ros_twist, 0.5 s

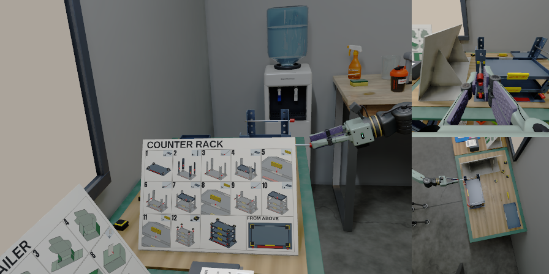R 897 128 213, 96 1 -29, 1 -100 0, 13. Base. Camera 997 1216 627, 20 -92 -33, -98 -18 -7

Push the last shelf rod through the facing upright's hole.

twist: {linear: {x: 0.062, y: 0.002, z: 0.001}, angular: {x: 0.00, y: 0.00, z: 0.00}}
gripper: {position: 0.000}
cmd_vel: {linear: {x: 0.000, y: 0.000}, angular: {z: 0.000}}
